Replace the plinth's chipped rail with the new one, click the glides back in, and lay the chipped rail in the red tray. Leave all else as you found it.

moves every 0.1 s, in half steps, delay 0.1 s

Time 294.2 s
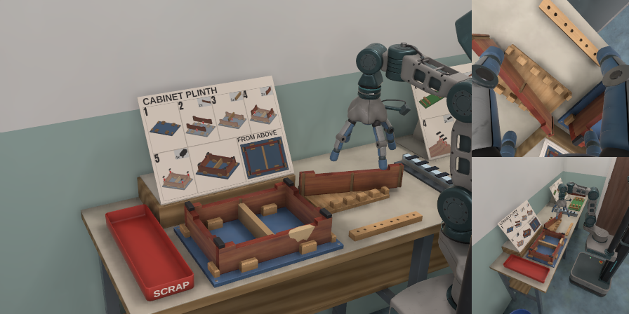C525 R585672621500600500407500463160t500407658i593500658m500593658r407500658e634616570

hold
R500496500
R500482500e500482500
R500466500e500464500
R500452500e499454498
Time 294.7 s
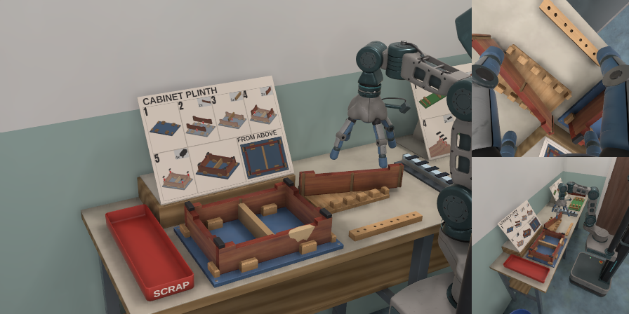C525 R586669621500600500407500463160t500407658i593500658m500593658r407500658e634612570

R500444500e496454495
R500444500e497454497
R500446500e500456500
R500452500e500458500
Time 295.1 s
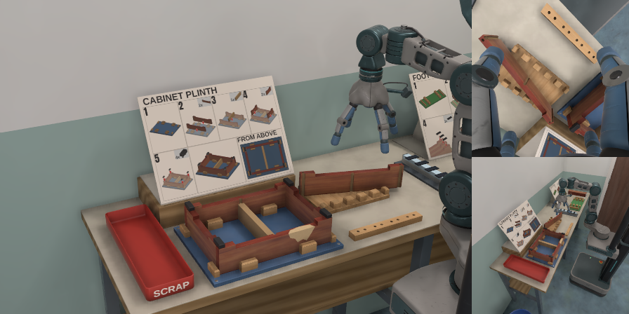C525 R585657622500600500407500463160t500407658i593500658m500593658r407500658e634603569

R500458500e498458501
R500460500e498458501
R500468500e503458503
R502484499e502472509
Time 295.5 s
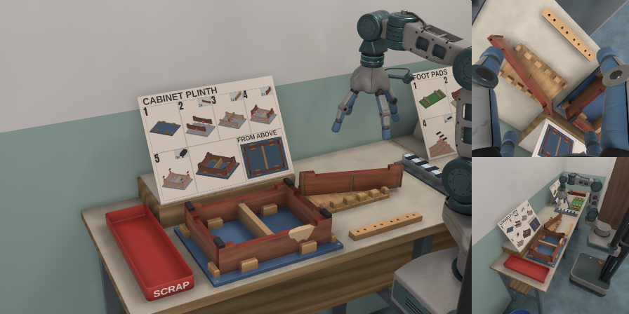C525 R585649621500600500407500464160t500407658i593500658m500593658r407500658e634594569

Re499488508
hold
hold
hold
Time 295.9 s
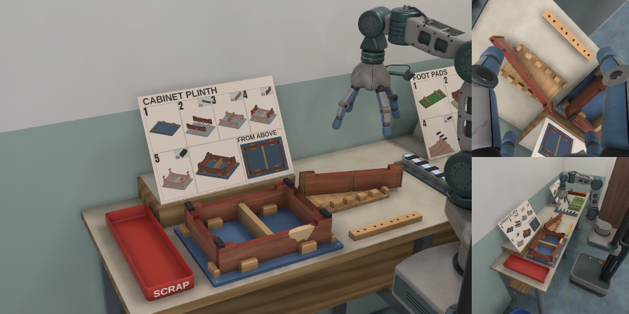C525 R586649621500600500407500463160t500407658i593500658m500593658r407500658e635592570

hold
B500500502
B500500508
B500500518
B500500529
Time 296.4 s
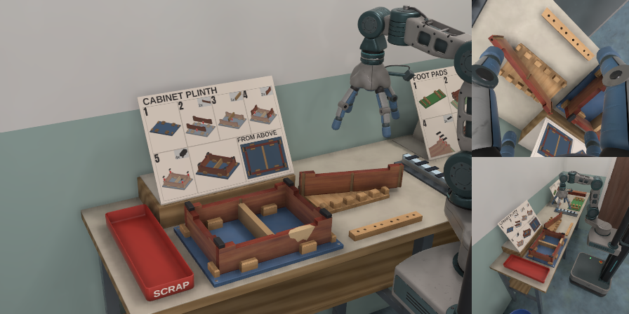C525 R584649621500600500407500462160t500407658i593500658m500593658r407500658e633592570

R497498500 B500500540
B500500549
B500500557
R499498498 B500500563
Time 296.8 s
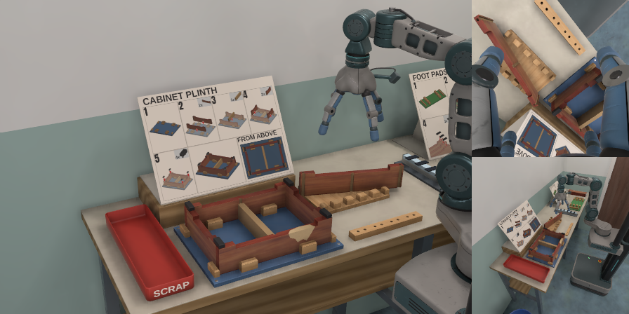C525 R572649613500600500412500452160t500407658i593500658m500593658r407500658e627592568

B500500569
R499500498 B500500574
B500500577
B500500578
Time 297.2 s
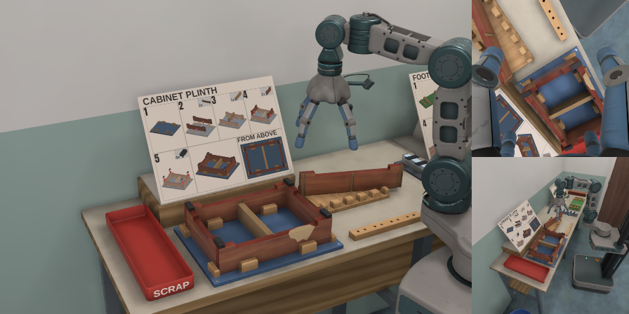C525 R549649593500600500426500433160t500407658i593500658m500593658r407500658e612592562

B500500579
B500500578
B500500575
B500500571
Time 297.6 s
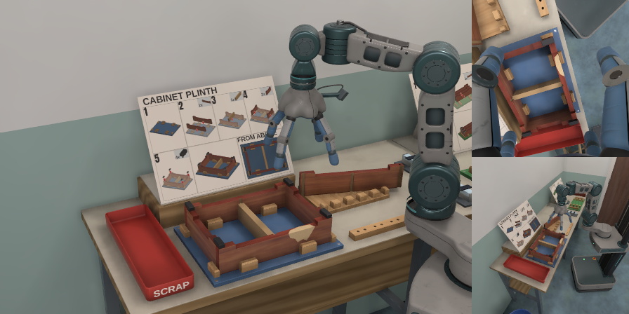C525 R532649568500600500444500417160t500407658i593500658m500593658r407500658e601592552

B500500565
B500500558
B500500550
B500500541
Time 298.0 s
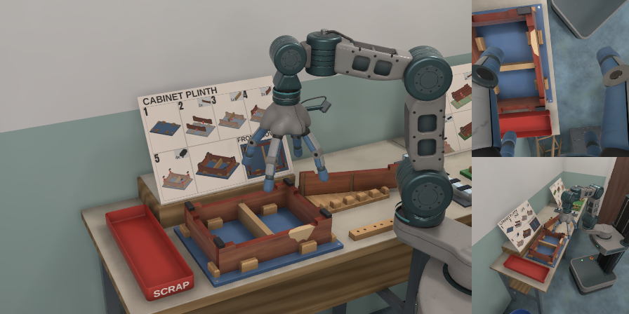C525 R523649546500600500460500408160t500407658i593500658m500593658r407500658e593592544

R500500502 B500500531
B500500521
B500500511
R502500502 B505500503
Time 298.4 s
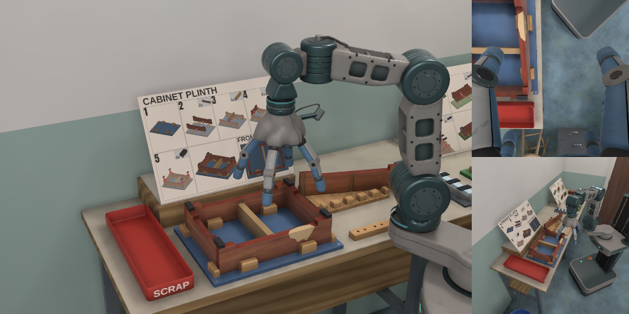C525 R520649535500600500469500405160t500407658i593500658m500593658r407500658e591592540

B518500499
B534500499
R493506503 B544500500
B546500500
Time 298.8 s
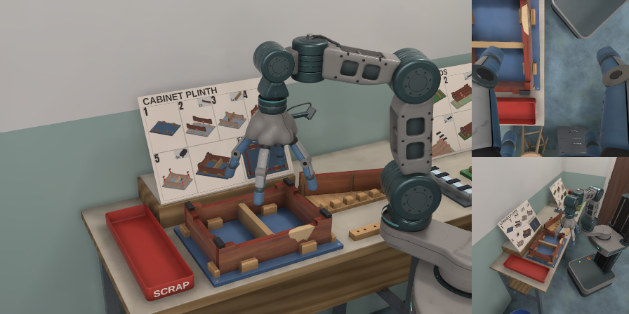C525 R513648537500600500469500405160t500407658i593500658m500593658r407500658e584592543

B540500500
B528500500
hold
hold
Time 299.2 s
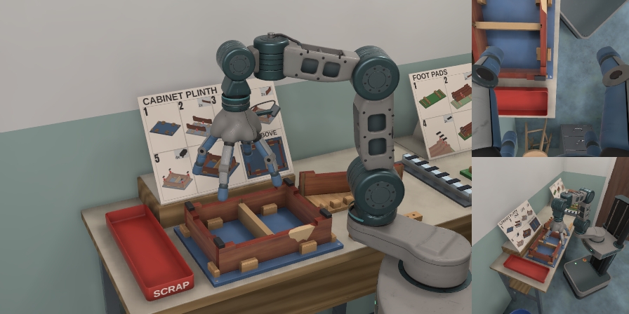C525 R496649543500600500469500405160t500407658i593500658m500593658r407500658e568592548

hold
hold
hold
hold
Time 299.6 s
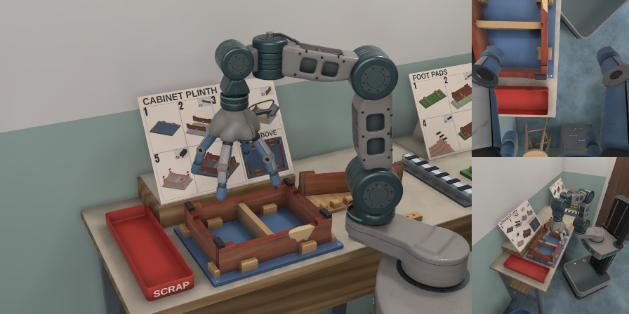C525 R496649543500600500469500405160t500407658i593500658m500593658r407500658e567592548

hold
hold
E497500
E482501
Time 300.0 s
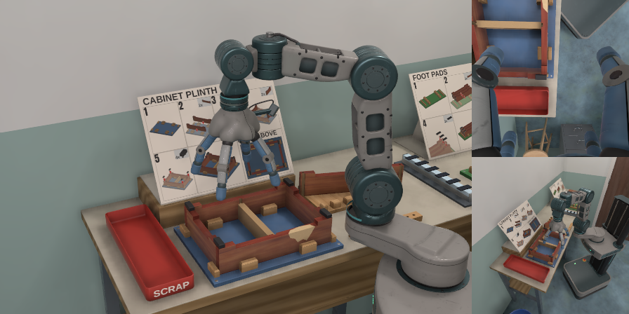C525 R496649543500600500469500405160t500407658i593500658m500593658r407500658e567592548

E455502
E422504
E391505
E368507
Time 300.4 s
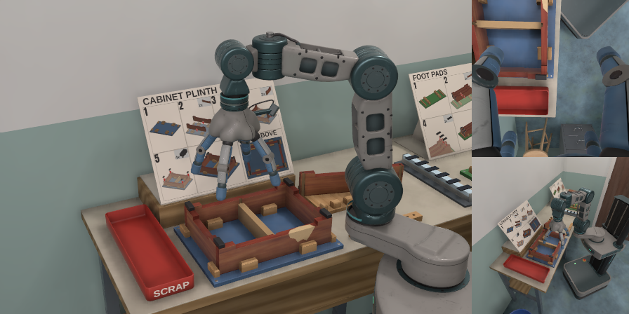C525 R496649543500600500469500405160t500407658i593500658m500593658r407500658e567592548

E355507
E354507
E364507
E385506
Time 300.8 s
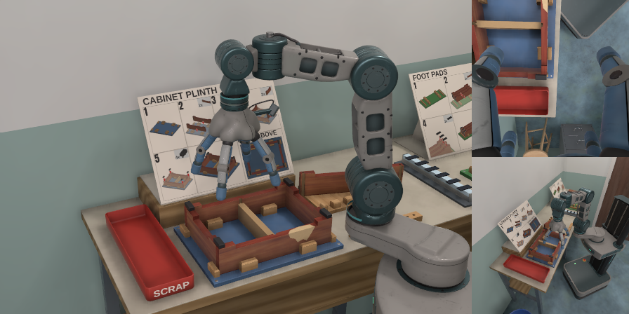C525 R496649543500600500469500405160t500407658i593500658m500593658r407500658e567592548

E416504
E452502
hold
hold
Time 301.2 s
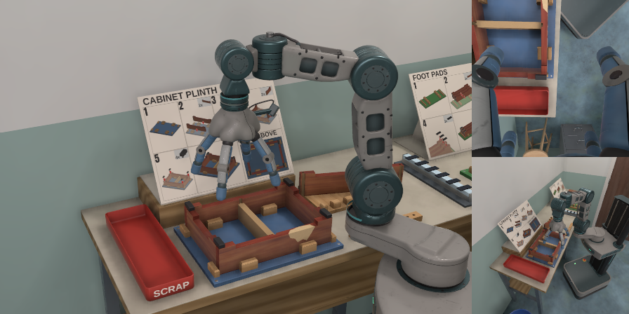C525 R496649543500600500469500405160t500407658i593500658m500593658r407500658e567592548

hold
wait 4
Ri506500497r494500497
Ri517500491r483500491
Ri519500490r481500490
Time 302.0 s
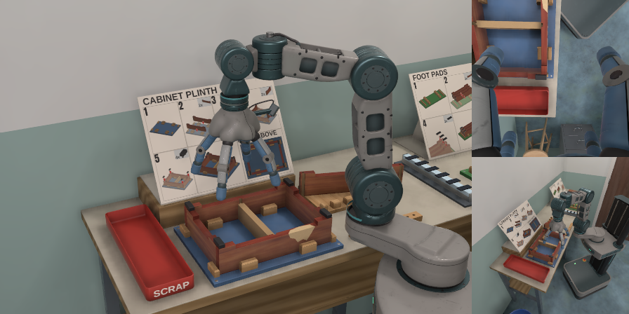C525 R496649543500600500469500405160t500407658i596500656m500593658r404500656e567592548

Ri521500487r479500487
Ri517500488r483500488
hold
Ri506500494r494500494
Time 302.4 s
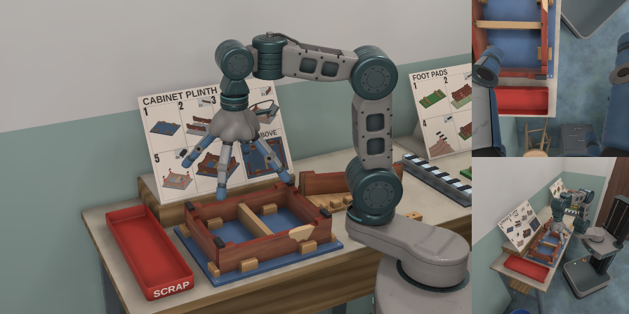C525 R496649543500600500469500405160t500407658i620500642m500593658r380500642e567592548

hold
R501500503t500507500m500493500
R508504510500504500500t500512500m500488500e508504526
R520512514500508500500t500511500m500489500e519506546
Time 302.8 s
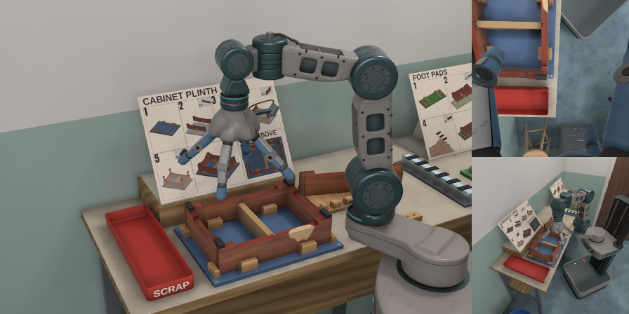C525 R497649543500600500468500405154t500414658i624500638m500587658r376500638e568593550

R536520521500512500500t500511499m500489499e535508547
R546528525500516500500t500511500m500489500e549504534
R558534532500522500500t500511500m500489500e563500528
R569540544500528500500t500512500m500489500
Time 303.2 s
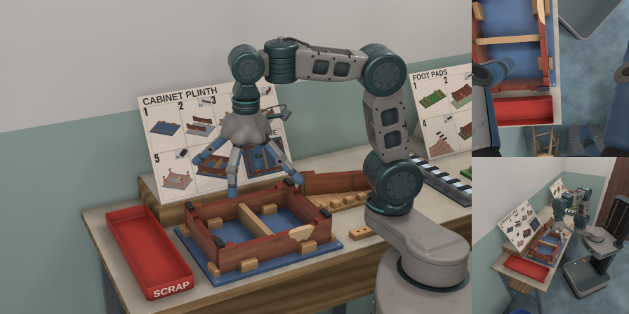C525 R506654549500600500457500410126t500428658i624500638m500573658r376500638e577594558

R584548555500532500500t500511500m500489500
R591554559500536500500t500511500m500489500
R596556562500538500500t500512500m500489500
R599556561500538500500t500512500m500489500
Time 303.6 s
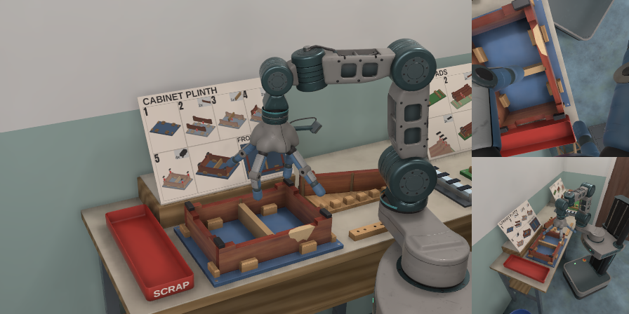C525 R524666562500600500435500424099t500443658i624500638m500560658r376500638e596592562

R597556560500536500500t500512500m500488500
R593556555500534500500t500512500m500488500
R584552550498532499500t500512500m500488500
R572548543499528497500t500513500m500487500
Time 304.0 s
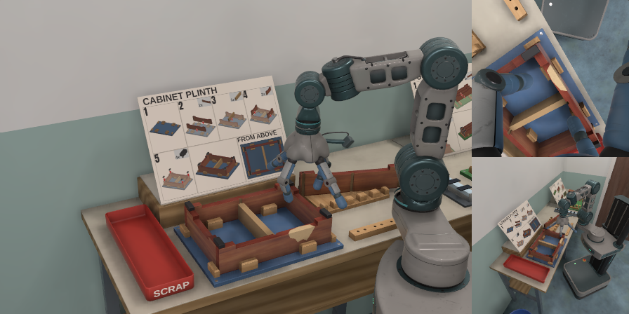C525 R541676572499600500420500440073t500456658i624500638m500548658r376500638e609592562

R557542537501522498500t500513500m500487500
R545536529500518500500t500511500m500487500
R533528519500514500500t500506500m500488500
R521524512501508498500t500503500m500494500
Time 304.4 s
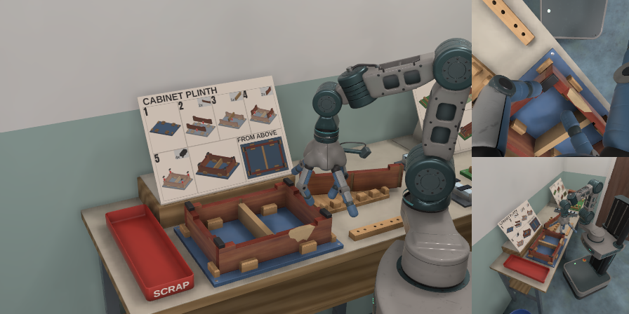C525 R553685580500600499411500454042t500472658i624500638m500533658r376500638e616592561

R509520505t500502499m500498499
R503516502t500501500m500497500
R502512501
R500508500m500498500
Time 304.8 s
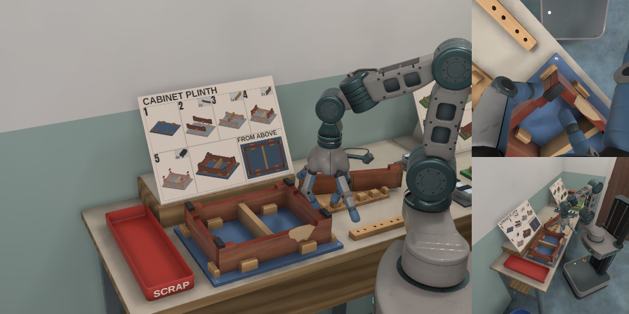C525 R555689581501600500410500456035t500474657i624500638m500528658r376500638e616592561

R497506501
hold
R500502500
hold
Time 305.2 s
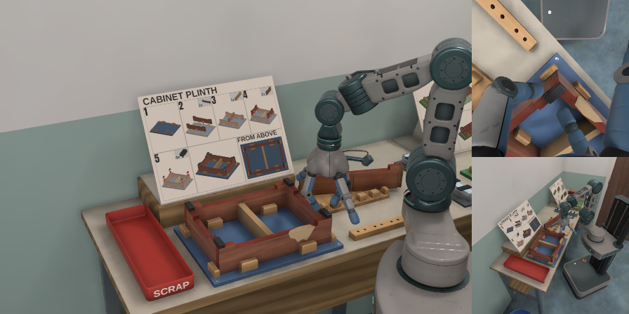C525 R555690581501600500410501456034t500474658i624500638m500526658r376500638e615592561

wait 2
R498510499499502502500
R498520499
R498522499500502500500
R498516499
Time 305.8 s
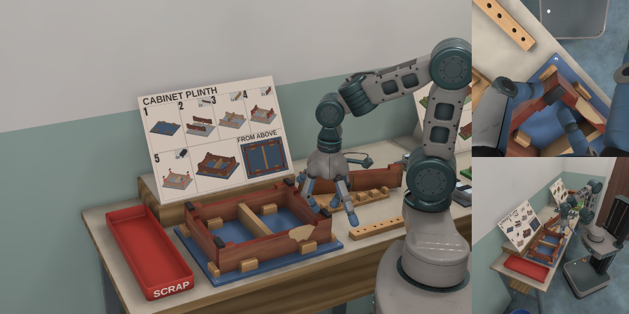C525 R554692581500600500410500457034t500474658i624500638m500526658r376500638e614592562

R498510499
R498508499
R500506500
R500504500
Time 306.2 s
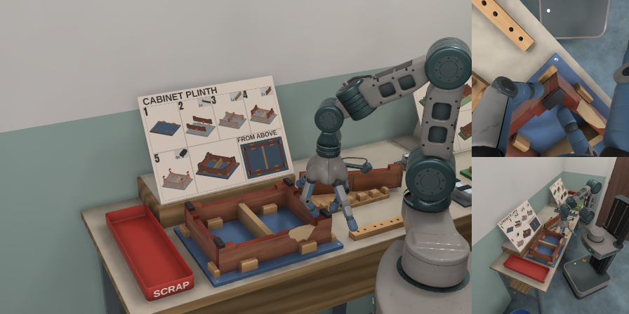C525 R554695581500600500410500457034t500474658i624500638m500526658r376500638e613592562

R500502500501502503500
hold
R501498498500500500500
hold
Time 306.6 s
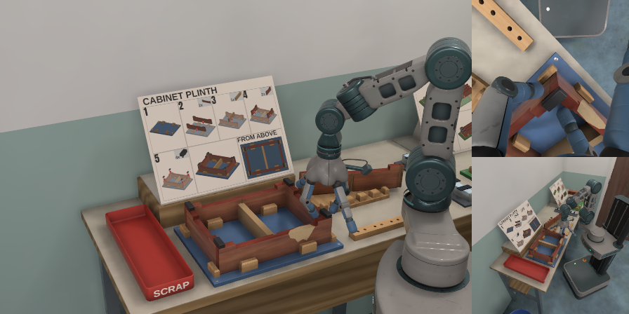C525 R554695581499600500409499458034t500474658i624500638m500526658r376500638e613592562

R500500500
Rt500506500m500495500
hold
Rt500506500m500495500
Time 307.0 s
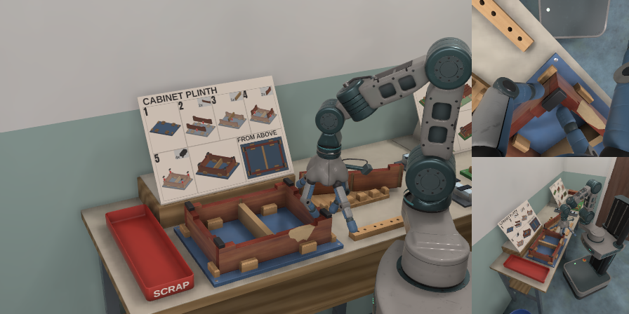C525 R554695581499600500410499457026t500478658i624500638m500523658r376500638e613592562

Rt500506500m500495500
Rt500506500m500495500
Rt500506500m500495500
Rt500506500m500495500
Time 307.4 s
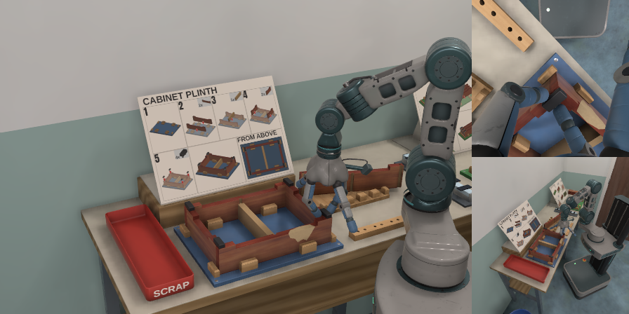C525 R554695581499600500409499457014t500484658i624500638m500518658r376500638e613592562

Rt500501499m500494500
R498500499503500495500t500507496i499500500m500491495
R497500498507500484500t500517490i497500503m500477486r503500503
R494500499510500476500t500526483i493500506m500466474r506500506
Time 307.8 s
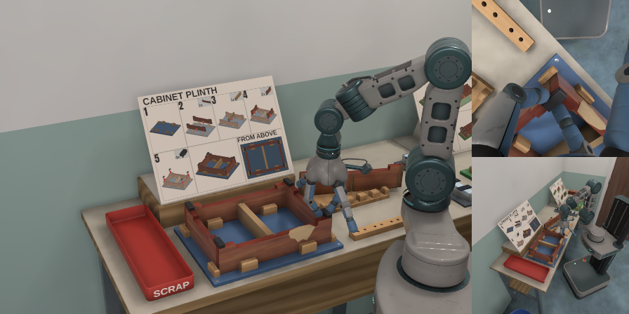C525 R554695581504600502410505458011t500486658i623500639m500515658r376500639e610592563

R492498498511500474500t500527482m500464472r507500506
R495498497512500477500t500524484i493500505m500468476r508500506
R497498498511500478500t500525484i493500505m500466475r507500506
R498498499509500485500t500526483i493500505m500465474r507500505
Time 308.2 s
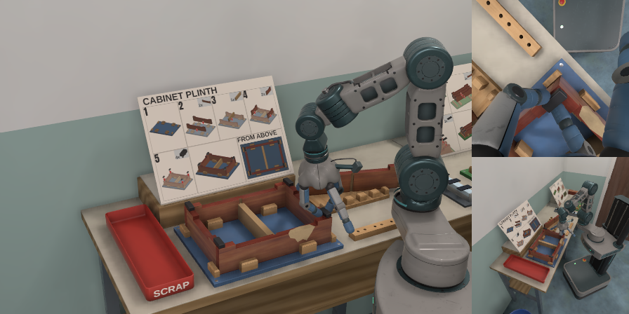C525 R553695580521597510412523459009t500487657i615500646m500515657r386500646e599592563

R498500499t500523485i493500505m500467477r507500505
Rt500521487i493500505m500471480r506500504
Rt500516491i493500504m500478487r507500504
Rt500512494i493500504m500483491
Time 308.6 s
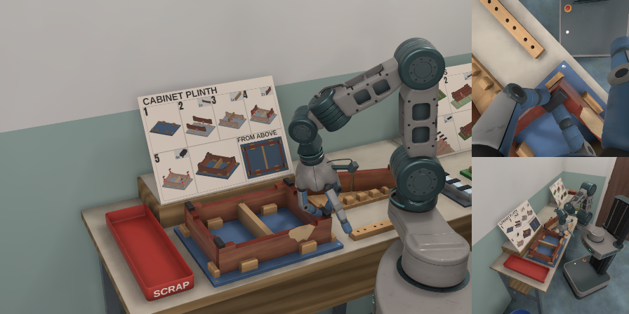C525 R553695580524596512413527459009t500487657i607500651m500515657r392500651e597592563

R502500501499500502500i494500503r504500502
R503498502492500514500i494500503r504500502
R505494503486500527500
R507488504485500533500t500514493i496500502m500481489r504500502
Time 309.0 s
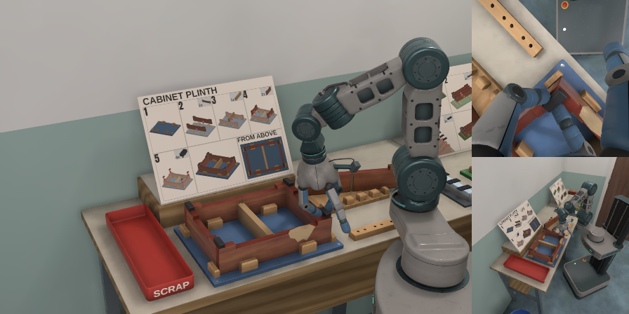C525 R553695581518598509411520458010t500486657i600500655m500516657r398500654e599592563

R505486503487500530500t500516491m500477486
R502486501490500520500t500519489m500473483
R504486500494500510500t500517490m500474484r502500501
R508488502498506503500t500515492i498500500m500478487r503500501
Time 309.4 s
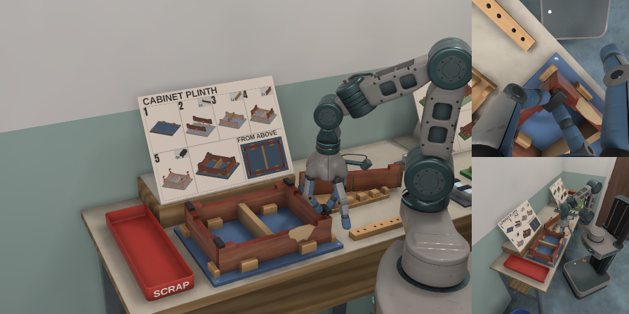C525 R554692581500600501409500458010t500487657i597500656m500516657r401500655e613592562

R518492506499512502500t500512494i499500500m500482490
R532496512500522500500
R547496519500532500500
R565498524500542500500i501500500
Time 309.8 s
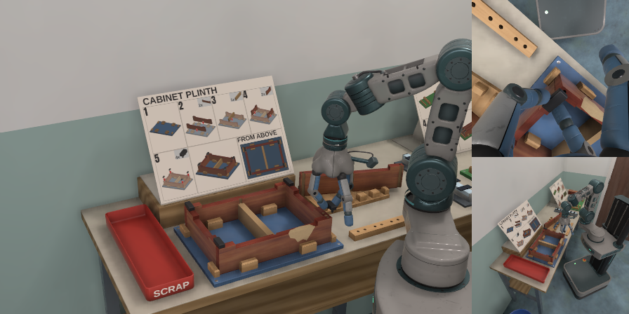C525 R560690583499600500404499472010t500487657i596500656m500516657r404500656e621592559

R579498528500552500500t500515492m500478487r499500500e553498481
R593498532498562499500t500517490m500474484
R605500535498568499500t500520488m500471481
R605500539501570498500t500522486m500468477
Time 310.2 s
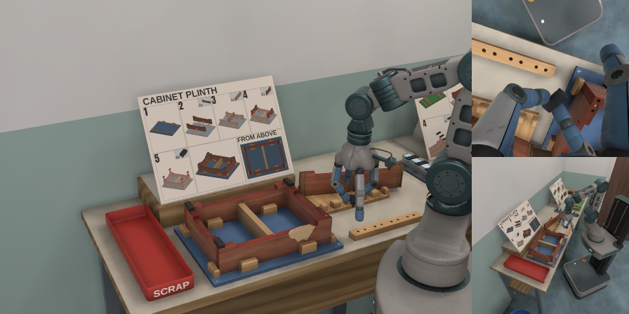C525 R579690590499600500401499515010t500487657i597500656m500516657r403500656e632592553

R605502539501570498500t500524485m500465474
R601500537500568500500t500525484m500463472e527498470
R593500535500564500500e519496479
R584504531501556498500
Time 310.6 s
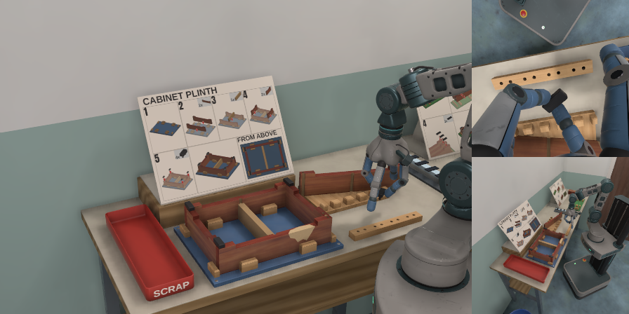C525 R600690599499600500420499560009t500487657i597500656m500515657r402500656e639592547

R573508530501550498500
R564516526501544498500
R555522521501538498500t500520488i499500500m500470479r501500500
R546532516501530498500t500515492i498500501m500476486
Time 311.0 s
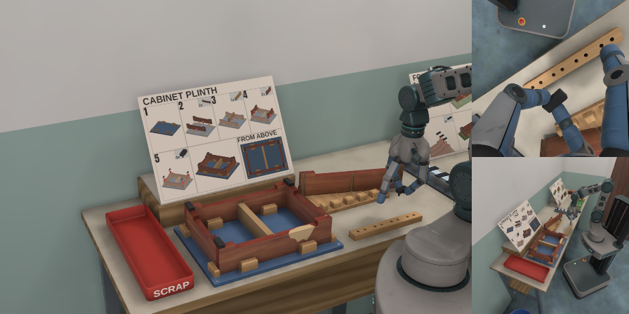C525 R613692604500600501441499581009t500487657i597500656m500515657r403500656e639592546

R538538514500524500500t500517490i499500500m500473482r501500500
R529544510500518500500t500515491m500476485
R518548506501512498500t500518490m500473482
R508542502501506498500t500520488i501500500m500469479e501506526
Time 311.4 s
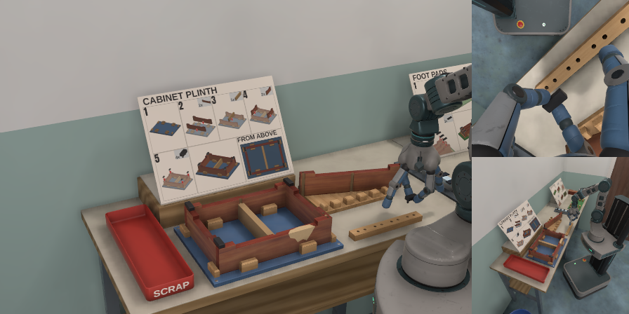C525 R620701607500600500456500590010t500487657i596500656m500516657r404500656e638592551

R504530500t500522486m500466476r499500500
R503520499t500524484m500463472
R497516501502500501500t500522486m500466475
R497512501t500517490i498500501m500473482r502500501
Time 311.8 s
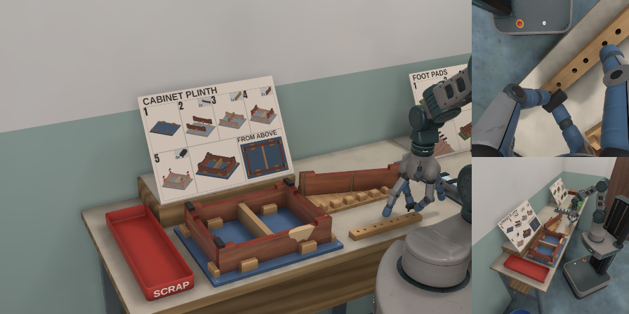C525 R621708607500600500457500590009t500487657i597500656m500515657r403500656e637593556

R501508498t500511495i497500501m500481489r503500501
Ri499500500r502500500
R500504500m500481489r500500499
Rt500512494i502500499r498500499
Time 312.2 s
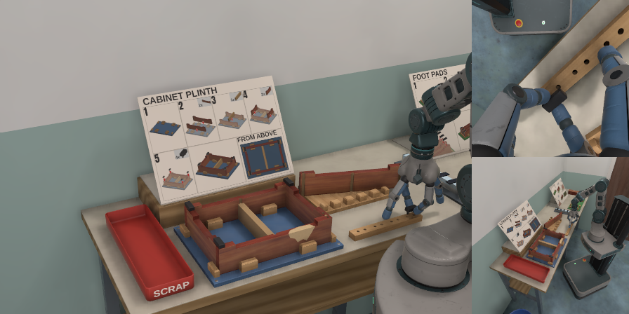C525 R621709607500600501457499590010t500486658i595500657m500516657r405500657e637593557

hold
hold
R498500499498500499500
R499500497494500499500
R499502497494500499500
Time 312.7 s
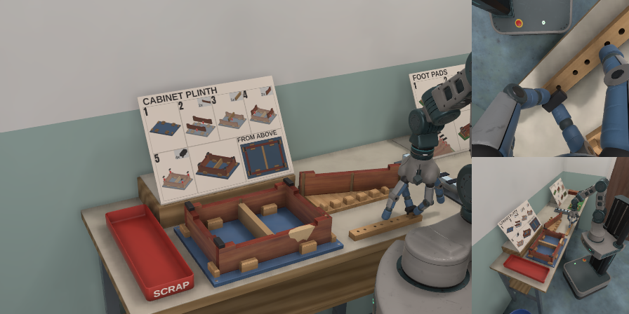C525 R621709607500600500457500590010t500486658i596500656m500516657r403500656e637593557

R499504497
R501506498
R500506500
R500506500
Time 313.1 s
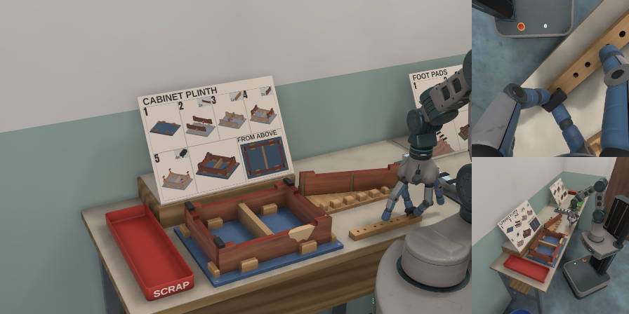C525 R621710606501600498457503590010t500486658i596500656m500516657r403500656e636594559

R500506500
R500506500
R500506500
hold
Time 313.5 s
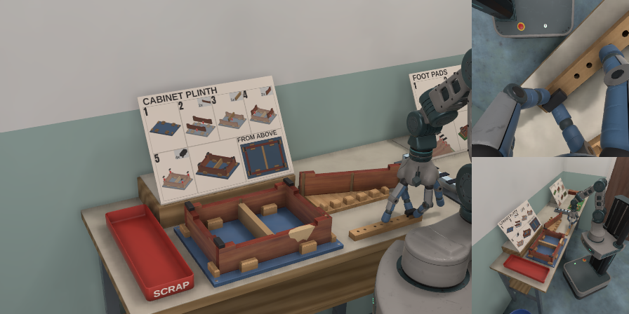C525 R621711606501600498457503590010t500486658i596500656m500516657r403500656e635594561

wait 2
Rt500506497m500490495
Rt500501500m500501500
Rt500498500m500502500
Rt500496500m500504500
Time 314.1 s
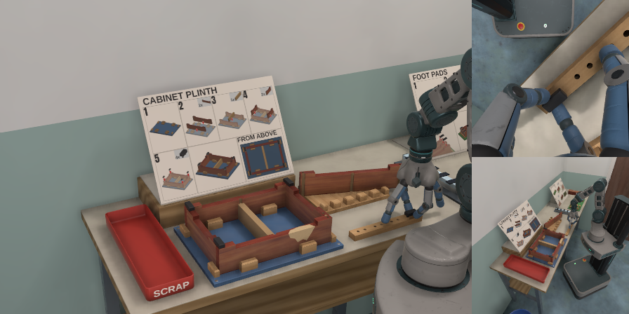C525 R621712606501600498457503590013t500486658i596500656m500518658r403500656e635594561

Rt500488499i508500496m500509499r492500496
Rt500488500i517500490m500510500r483500490
Rt500492500i518500489m500505500r482500489
Rt500498500i517500488r483500488
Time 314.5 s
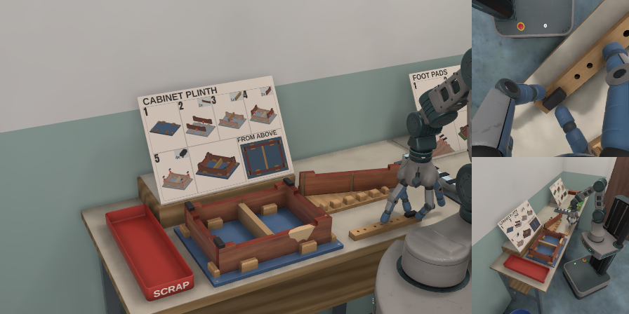C525 R621712606501600498457502590033t500474658i607500651m500526657r393500650e635594561

R500494500i513500491r488500491
R500482500i509500493
R498464499r495500496
R498446499i502500498
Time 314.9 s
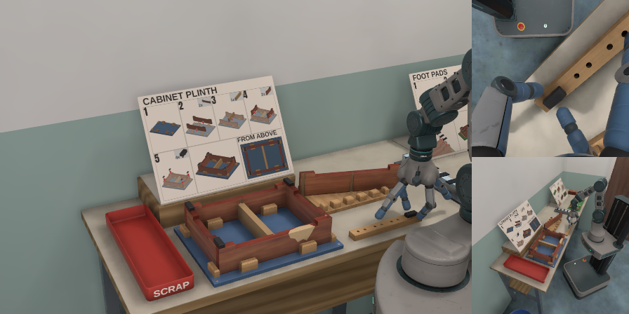C525 R621709606501600498457502590034t500473657i623500639m500526657r378500640e636593557

R496430500500498500500
R490420497500496500500
R482424491498494499500
R474436489498492499500
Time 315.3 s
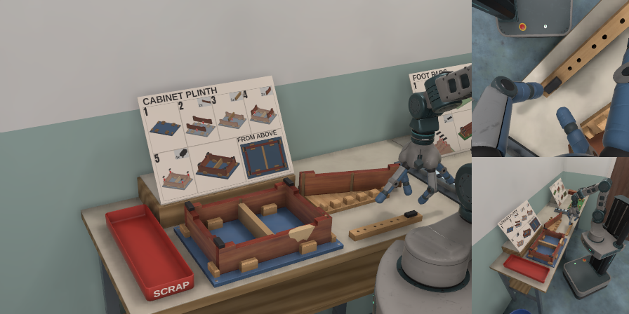C525 R619694605501600498456502590034t500473657i624500638m500526657r376500638e639592547

R463458487497488501500
R450478482499484502500
R434492474500478500500
R414498465500472500500
